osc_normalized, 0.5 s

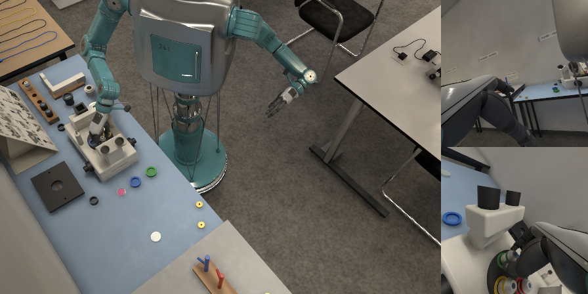R 400 -232 129, 0 0 -100, 95 -30 0, 13, tips 15 27 124, 16 65 125, 6 44 71. L 45 399 150, 46 -58 -67, -83 -1 -55, 96, tips 15 12 123, 21 -106 124, 4 -106 125. Base. Camera 1150 403 1471, -54 -10 -84, -27 96 6

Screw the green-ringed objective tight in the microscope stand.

[0.000, 0.000, 0.000, 0.000, 0.000, 0.000, 0.94, -0.095, 0.061, 0.003, 0.088, -0.054, 0.003, 0.000, 0.000, 0.000, 0.000, 0.000, 0.000, 0.000, 0.000, 0.000, -1.00, 0.000, 0.000, 0.000, 0.000, 0.000, 0.000, 0.000, 0.000, 0.000, 0.000, 0.000, 0.000]
